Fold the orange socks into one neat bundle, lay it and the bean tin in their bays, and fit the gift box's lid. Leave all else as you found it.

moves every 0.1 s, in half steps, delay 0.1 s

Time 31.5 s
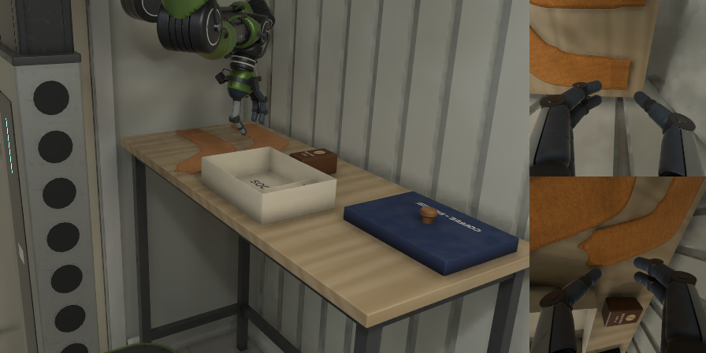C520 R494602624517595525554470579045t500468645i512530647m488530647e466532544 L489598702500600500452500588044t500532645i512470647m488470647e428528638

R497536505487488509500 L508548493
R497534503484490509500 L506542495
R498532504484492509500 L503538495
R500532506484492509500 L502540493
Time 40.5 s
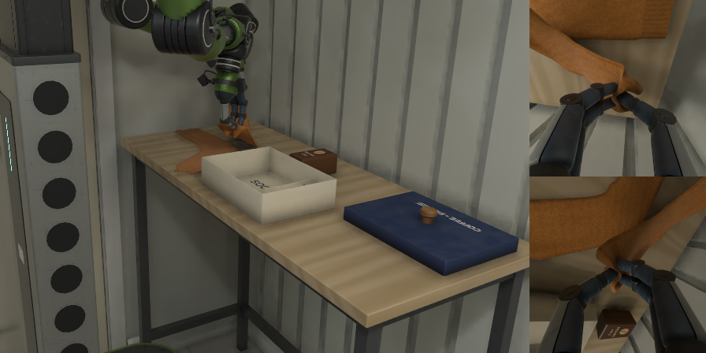C520 R483601625515593534539463584000t500492643i512508645m488507645e462533537 L480601691508599488450514585000t500507643i512492645m488492645e416532631

R488486492 L482484489
R493492495
R497496497501500502500
hold
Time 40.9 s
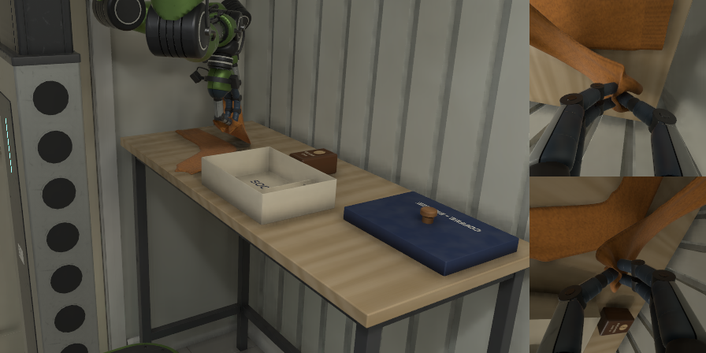C520 R480598623518591538537458583000t500492643i512508645m488507645e460534532 L476598689509598486449517585000t500507643i512492645m488492645e413533628

hold
hold
hold
hold
R499500498
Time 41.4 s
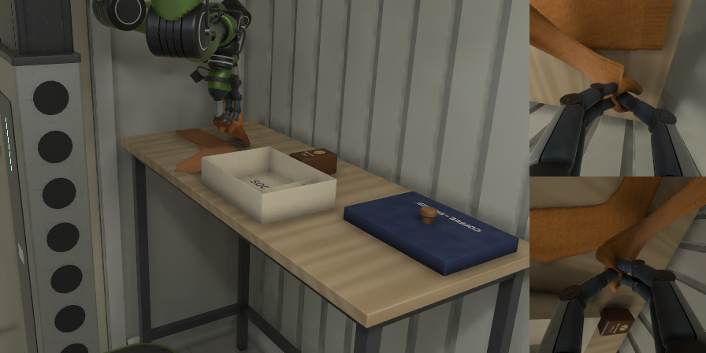C520 R480598623517591539537458583000t500492643i512508645m488507645e460534532 L476598689509598485449517585000t500507643i512492645m488492645e413533628

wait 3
R495500494 L495498494
R488500489 L486498491
R480500486497498500500 L477500486
R476500484 L470500484501498502500
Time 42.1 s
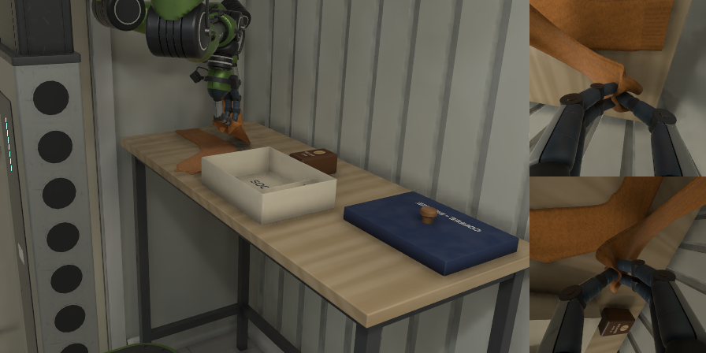C520 R480598623517591538537458583000t500492643i512508645m488507645e460534531 L476598688509599485449517585000t500507643i512492645m488492645e412533628

R471502482496498501500 L463502482
R470504481494498502500 L461500483
R470504481 L463502482
R470504481494498502500 L466504482503498500500
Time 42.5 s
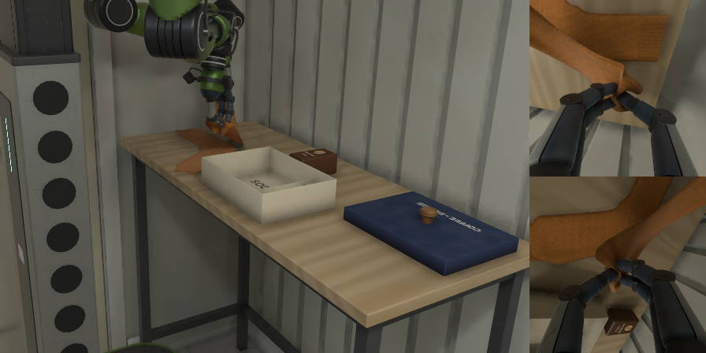C520 R475599620516592537537460584000t500492643i512508645m488507645e460534530 L470598686509599486449516584000t500507643i512492645m488492645e408534625

R471512482493498504500 L469512482504498502500
R474520483491498505500 L471520485505498503500
R478528484487498506500 L473528484505498503500
R478530484487498506500 L474534485505498503500
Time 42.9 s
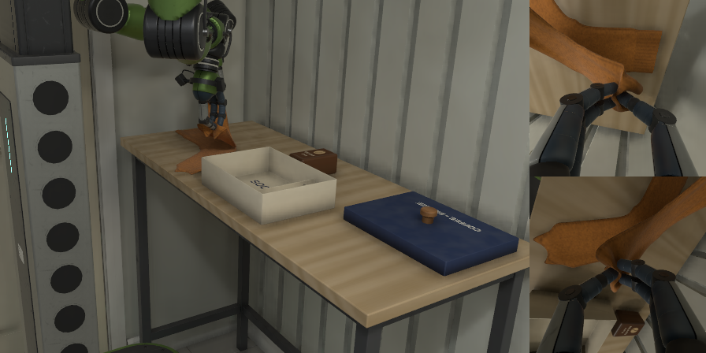C520 R471601617514593533536464586000t500492643i512508645m488507645e459534529 L465600683508599488448515584000t500507643i512492645m488492645e403534621

R478534487484498506500 L476538484507498505500
R478536487484498506500 L476540484507498505500
R478536487482500507500 L477536486507500505500
R480534489482500507500 L478536484507500505500
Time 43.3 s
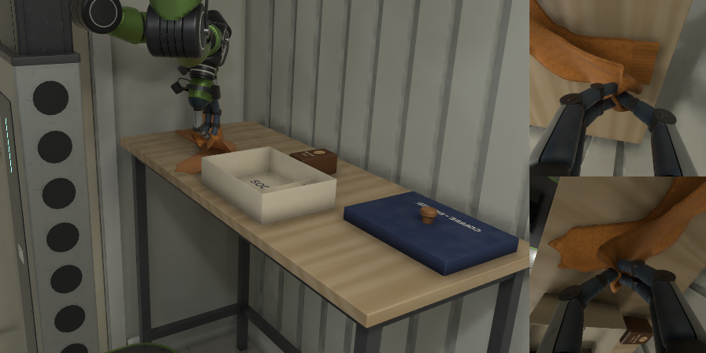C520 R467607615510597524537474589000t500492643i512508645m488507645e460534533 L460607681506600492446510584000t500507643i512492645m488492645e400534618

R484532490484500506500 L481532487507500505500
R488532492484500506500 L484532488505500503500
R489530491484500509500 L485530492505500503500
R491530492484500509500 L485530492507500502500
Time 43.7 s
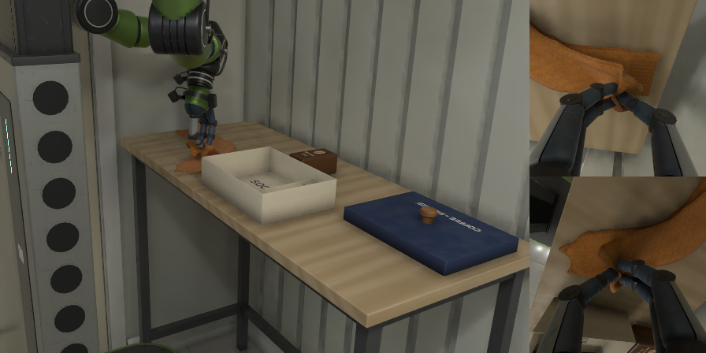C520 R464613613506599514538485591000t500492643i512508645m488507645e460533539 L457613679503600495446506584000t500507643i512492645m488492645e398534617

R489528491482500507500 L486528493507500502500
R489526491484500506500 L486524493505500503500
R489522494486500505500 L489520494505500503500
R492518494488500505500 L489516494
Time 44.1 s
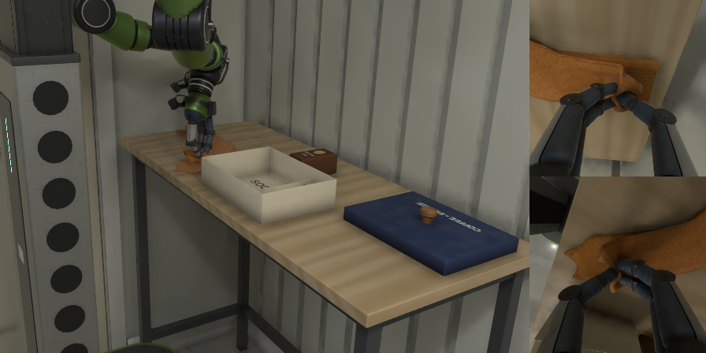C520 R462617612502600505538494592000t500492643i512508645m488507645e461532544 L455617679502600498446502584000t500507643i512492645m488492645e397534617

L493510495
R498504494
L499500498
hold
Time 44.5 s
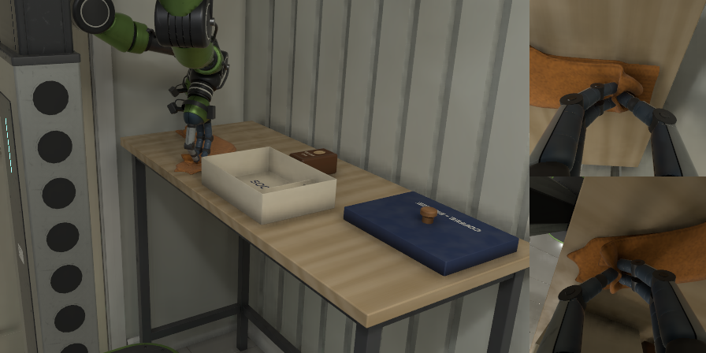C520 R461620611500600500538500592000t500492643i512507645m488507645e461531548 L454620678501600500446500584000t500507643i512492645m488492645e397534617

R499500498
hold
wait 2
R499500496t500499500i500501500m500501500 L497500500t500501500i500499500m500499500
R496500493t500488502i500511502m500512502 L495500504t500512502i500489501m500489501
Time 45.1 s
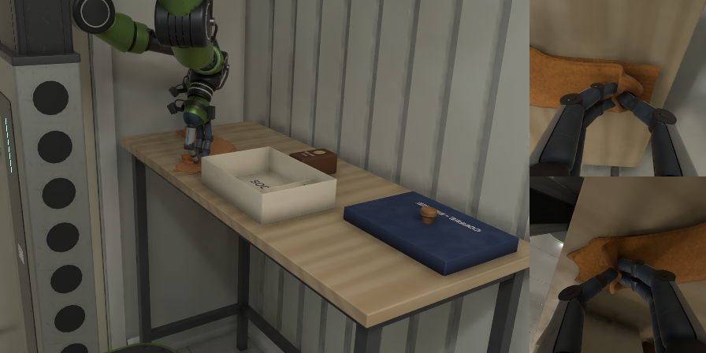C520 R461620611500600500538500592000t500492643i512508645m488507645e461531548 L454620678501600500446500584000t500507643i512492645m488492645e397534617

R495500488t500476503i500523502m500524502 L492500507t500525503i500477502m500477502
R494500487t500474502i500526501m500526501 L489498509501500502500t500527502i500474501m500474501
R494498484i500519500 L489498509
R493498482 L489498509
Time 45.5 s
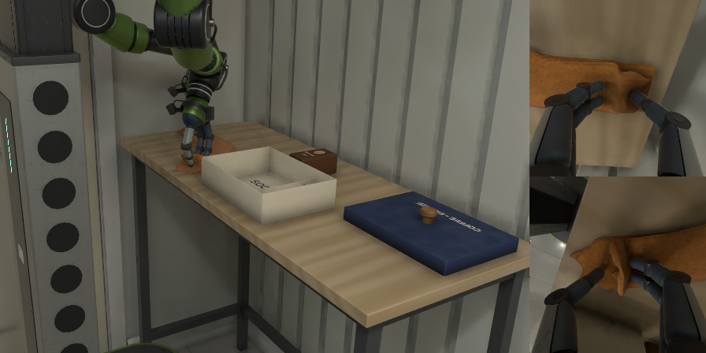C520 R461620610500600500538500592043t500469646i512529647m488529647e461531547 L453620680500600500446500584043t500531646i512471647m488471647e397534617

R494498484 L492498509
R495498486 L494498508i500499500
L497498505
R498498494
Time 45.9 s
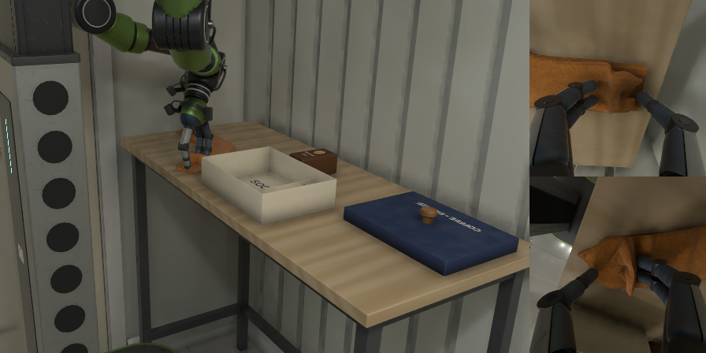C520 R460620608500600500538500592055t500464646i512535646m488535646e460532544 L452620682500600500446500584055t500536646i512464647m488465646e397534617

hold
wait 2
R499490498506500498500 L499498496499500498500
R499478496512500495500 L499500496
R499464496518500493500 L500500494497500497500
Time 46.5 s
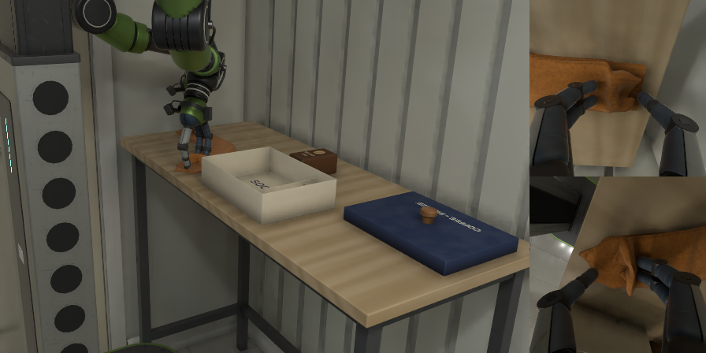C520 R460619608500600501538499592055t500464646i512535646m488536646e460532543 L452620682500600500446500584055t500536646i512464647m488465646e398534617

R500456494522500492500 L502500496497500497500
R503452495523500490500 L502500493496500498500
R505452493525500489500 L503502495496500498500
R514452485525500489500
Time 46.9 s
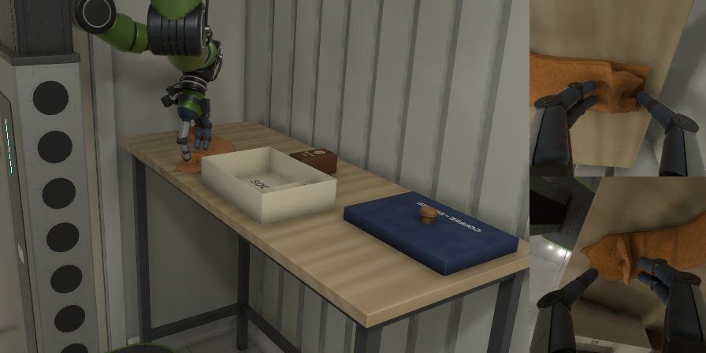C520 R460612607506599514538485591055t500464646i512535646m488536646e459534531 L452620681502600498446503584055t500536646i512464647m488465646e398534617

R525452473525498492500 L500502497
R538452462525498492500 L500502497
R544452451525498492500
R551454443523500490500 L500502497
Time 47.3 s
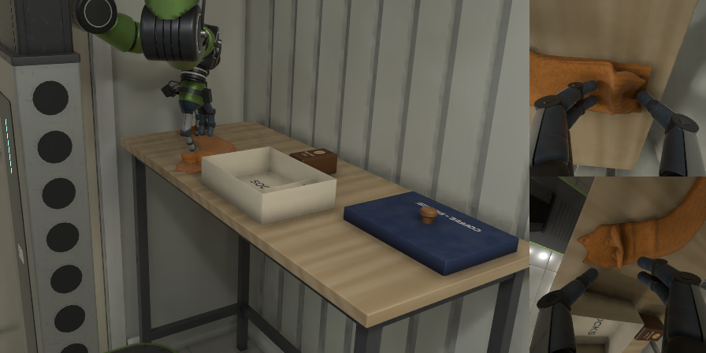C520 R464605604510596526536472589055t500464646i512535646m488536646e459534520 L452621681502600497446504584055t500536646i512464647m488465646e398534617

R553458436523498490500
R554462437519498491500 L497502497499500498500
R555468439516498491500 L496502498
R557476437
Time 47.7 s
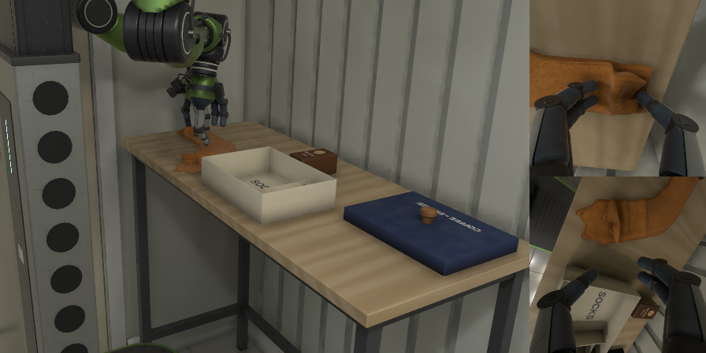C520 R473597595514591539534459585055t500464646i512535646m488536646e455531504 L452621681502600497446504584055t500537646i512465647m488465646e398534617

R560484429505498496500
R564488421499496498500
R564492415
R566494411497496500500
